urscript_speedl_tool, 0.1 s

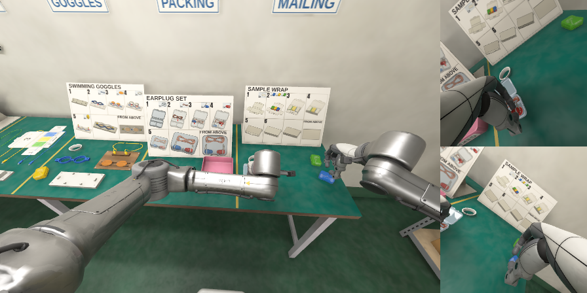R 388 475 382, 0 100 0, 7 0 100, 6, tips 17 35 122, 18 67 124, 7 47 80, -11 43 71. L 150 599 407, -2 99 -15, 0 -15 -99, 0, tips 18 -40 122, 19 -63 124, 7 -47 71, -11 -45 64. Base. Head 3 43. Camera 627, 0 68 73, 100 0 0

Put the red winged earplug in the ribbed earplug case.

speedl(in_tool([0.000, 0.000, 0.000, 0.00, 0.00, 0.00]), a=5) # right
rq_move(241) # right
set_thumb([0.000, 0.000, 0.000]) # right
set_index([0.000, 0.000, 0.000]) # right
set_middle([0.000, 0.000, 0.000]) # right
set_ring([0.000, 0.000, 0.000]) # right
speedl(in_tool([0.000, -0.005, 0.039, 0.00, 0.00, 0.00]), a=5) # left
rq_move(255) # left
set_thumb([0.000, 0.000, 0.000]) # left
set_index([0.000, 0.000, 0.000]) # left
set_middle([0.000, 0.000, 0.000]) # left
set_ring([0.000, 0.000, 0.000]) # left
set_base([0.000, 0.000, 0.00])
set_head([0.00, 0.00])
